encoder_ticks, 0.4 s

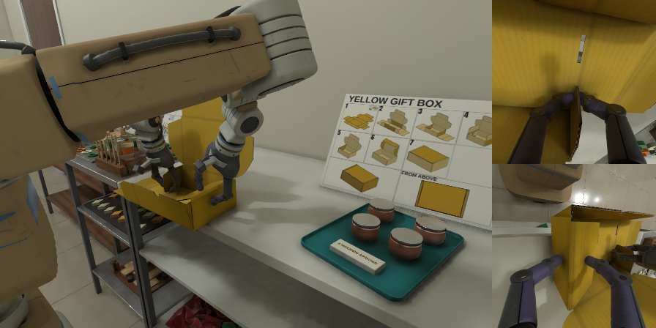R joints 107 28 -114 91 -43 25 71, 442 -99 871, -1 51 -86, -3 86 51, 34, tips 0 -26 146, 0 25 146. L joints 101 1 -110 79 -74 -5 91, 475 107 816, 27 9 -96, -23 97 2, 0, tips 0 8 143, 0 -4 144. Torso joints 420. Base. Camera 4 -608 1178, 71 62 -33, 65 -76 -3
3262,2362,753,3086,1556,2327,2850,34,0,-26,146,0,25,146,3196,2062,798,2952,1209,1994,3088,0,0,8,143,0,-4,144,420,0,0,2048

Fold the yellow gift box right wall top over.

3229,2426,788,3141,1585,2278,2921,33,0,-25,146,0,25,147,3180,2062,790,2944,1226,1986,3083,0,0,-16,129,0,33,117,419,0,0,2048
